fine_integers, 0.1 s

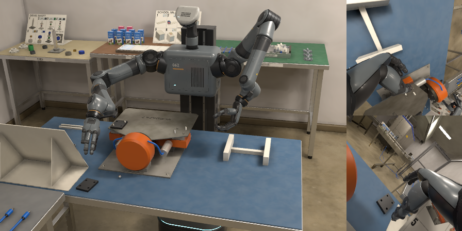R 745 -271 143, 39 -3 -92, 89 28 37, 95, tips 17 -9 123, 29 102 125, 6 102 125, -13 40 67. L 416 209 171, 49 -86 -14, -15 -24 96, 34, tips 17 -22 124, 26 -72 125, 6 -72 124, -15 -72 121. Base. Camera 2114 516 990, -87 -27 -41, -28 96 -3
74546,-27061,14278,16818,22163,3087,9473,1662,-895,12293,2865,10210,12476,560,10245,12479,-1308,3997,6677,41617,20937,17145,17324,2266,5686,3376,1700,-2173,12389,2578,-7179,12502,560,-7217,12433,-1482,-7207,12119,0,0,0

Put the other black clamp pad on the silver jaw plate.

77195,-27000,11413,18892,21600,2697,9460,1662,-934,12353,2870,10205,12478,560,10263,12477,-1324,3992,6613,41602,20945,17148,17316,2253,5681,3409,1687,-2250,12305,2587,-7172,12504,560,-7225,12430,-1495,-7216,12119,20,-1,1
